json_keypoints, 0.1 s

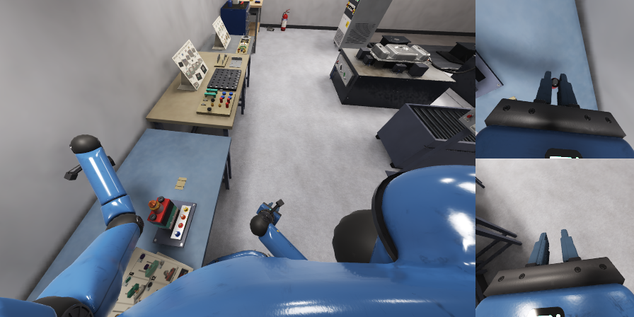R 328 -260 859, 43 -56 -71, -79 -61 0, 26. L 585 464 1022, 4 28 -96, 80 56 20, 16. Base. Camera 102 -17 1646, 58 -14 -80, -24 -97 0
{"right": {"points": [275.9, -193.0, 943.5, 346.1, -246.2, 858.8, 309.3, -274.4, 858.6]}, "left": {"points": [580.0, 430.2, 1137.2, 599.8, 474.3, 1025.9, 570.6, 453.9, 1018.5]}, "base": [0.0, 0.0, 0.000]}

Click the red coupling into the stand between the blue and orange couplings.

{"right": {"points": [275.7, -193.2, 943.6, 345.9, -246.3, 858.9, 309.1, -274.5, 858.7]}, "left": {"points": [584.2, 374.0, 1146.8, 608.7, 411.6, 1035.1, 591.6, 402.6, 1030.1]}, "base": [0.0, -0.1, 0.000]}
